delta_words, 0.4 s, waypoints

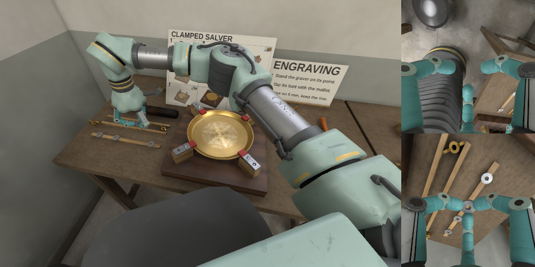R -210 406 394, 0 100 1, -21 1 -98, 18, tips 0 -17 132, 15 8 133, -14 8 132. L -534 337 172, 1 100 0, -53 0 85, 42, tips 0 29 133, 25 -15 132, -25 -14 133. Base. Head -17 49. Camera 1289, 0 75 66, 100 0 0

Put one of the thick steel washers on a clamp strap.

R right 144 up 26 away 56 tipnear 1 close 15t500504498i493497495m508498496 L right 1 tipaway 0 open 1t500500500i500500500m500500500 E501500
